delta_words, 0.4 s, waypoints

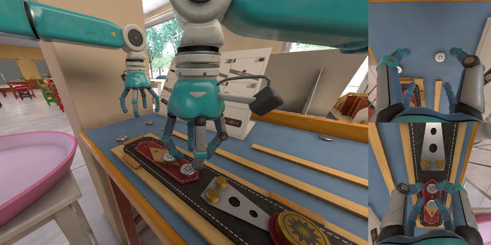R 18 135 181, 0 100 0, -100 0 -8, 34, tips 0 -23 124, 23 0 123, 0 24 123, -23 0 123. L -155 127 430, 0 100 -1, -8 1 100, 98, tips 0 57 123, 55 0 123, 0 -54 123, -55 0 123. Base. Camera 1056, 0 38 92, 100 0 0

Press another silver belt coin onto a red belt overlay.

R right 75 up 15 near 3 tipaway 0 open 7t500496500i503500500m500503500r496500500 L right 16 down 16 away 29 tipaway 1 close 27t500489500i482500500m500519500r518500500 B500500500
